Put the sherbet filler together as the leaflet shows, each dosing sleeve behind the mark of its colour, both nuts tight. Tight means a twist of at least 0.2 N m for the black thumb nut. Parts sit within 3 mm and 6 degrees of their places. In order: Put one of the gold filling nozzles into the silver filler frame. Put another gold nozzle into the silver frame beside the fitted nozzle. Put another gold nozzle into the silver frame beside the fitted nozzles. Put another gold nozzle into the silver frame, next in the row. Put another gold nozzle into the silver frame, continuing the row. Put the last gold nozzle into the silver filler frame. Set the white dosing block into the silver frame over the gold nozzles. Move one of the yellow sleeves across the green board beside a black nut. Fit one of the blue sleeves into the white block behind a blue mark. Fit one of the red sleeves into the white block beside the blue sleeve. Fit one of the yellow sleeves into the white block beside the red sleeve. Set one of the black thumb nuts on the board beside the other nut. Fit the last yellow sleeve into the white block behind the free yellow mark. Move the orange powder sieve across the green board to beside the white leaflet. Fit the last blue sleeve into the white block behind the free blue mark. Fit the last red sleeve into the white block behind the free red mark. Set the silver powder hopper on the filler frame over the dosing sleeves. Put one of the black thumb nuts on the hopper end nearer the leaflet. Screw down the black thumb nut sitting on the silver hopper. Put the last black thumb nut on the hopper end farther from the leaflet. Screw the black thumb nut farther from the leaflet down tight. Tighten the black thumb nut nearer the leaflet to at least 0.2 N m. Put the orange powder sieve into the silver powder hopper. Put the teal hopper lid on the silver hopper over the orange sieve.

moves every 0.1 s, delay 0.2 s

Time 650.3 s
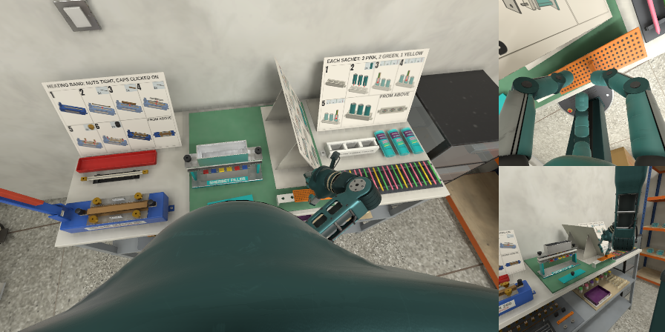C561 R559683326497599516560514421027t500478653i519511652m481511652e520644263 E493562

hold
hold
R502505501500502500500
R505511501500504500500
R504513500
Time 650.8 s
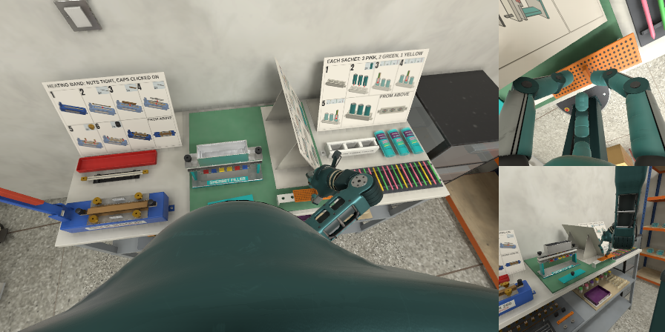C561 R561684327498599514561512422027t500478653i519511652m481511652e522643265 E493562

R502511499
R500506499
hold
R500500500
Rt500504500i498499501m501499501
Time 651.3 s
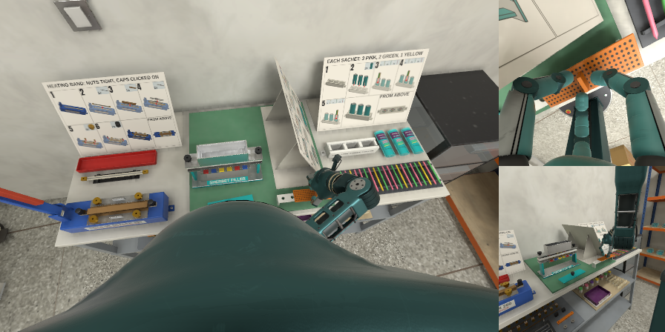C561 R562689327498599514558512420027t500478653i519511652m481511652e522643265 E493562

Rt500506500i496498501m503498501
Ri496498500m504498500
Rt500506500i494497500m505497500
Rt500506500i494497500m505497500
Rt500506500i495497500m505497500
Rt500506499i494497499m505497499
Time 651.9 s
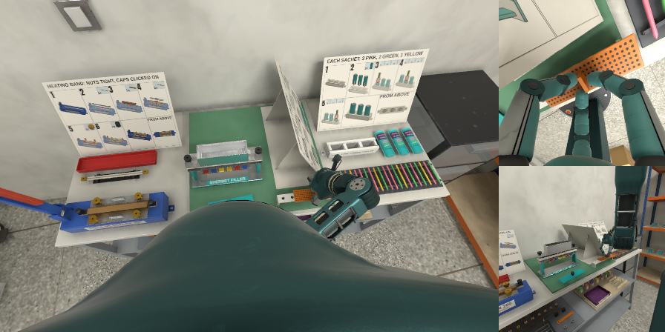C561 R562689327498599514558512420015t500485653i514508653m485509653e522643265 E493562

Rt500501499i499499499m505497499
Rt500502499i497498498m501499499
Rt500506497i491495495m506497497
Rt500512495i484491491m511494493
Rt500514493i480488488m515491490
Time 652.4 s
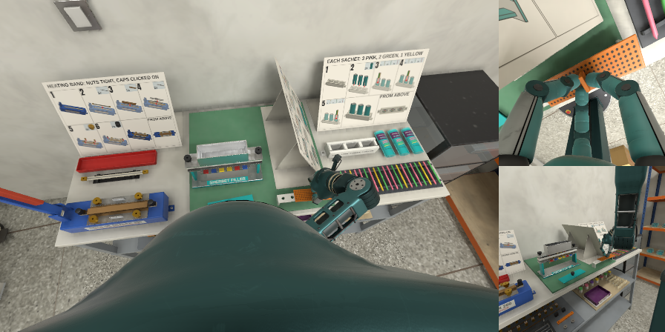C561 R562689327498599514558512420008t500489653i512507653m490506653e522643265 E493562

Rm513492492
R500499500
R499494499i481489488m511494493
R499488498m511494493
R499486498m511495493
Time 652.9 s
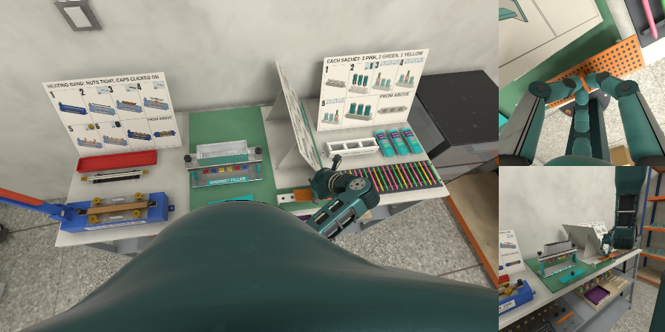C561 R562689327498599514558512420002t500493652i512507653m493504651e522643265 E493562

R499487498
R500492499i481488488m511495493
R500496499i481488488m511495494
R500499500t501510494i481488488m511496494
Rt501510494i481488488m511496494
